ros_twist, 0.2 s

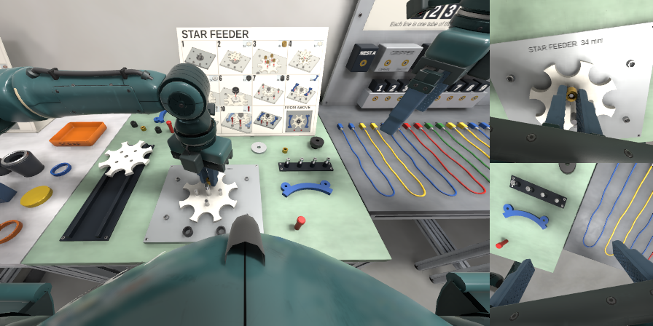R 372 -284 207, 2 1 -100, 57 -82 0, 110. L 347 84 49, 0 0 -100, -34 -94 0, 15. Base. Head 0 49. Camera 108 0 377, 66 0 -75, 0 -100 0

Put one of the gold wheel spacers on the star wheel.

right_twist: {linear: {x: 0.000, y: 0.000, z: 0.000}, angular: {x: 0.00, y: 0.00, z: 0.00}}
right_gripper: {position: 0.110}
left_twist: {linear: {x: 0.005, y: 0.000, z: -0.024}, angular: {x: 0.00, y: 0.00, z: 0.00}}
left_gripper: {position: 0.008}
cmd_vel: {linear: {x: 0.000, y: 0.000}, angular: {z: 0.00}}
head: {pan: 0.00, tilt: 0.00}
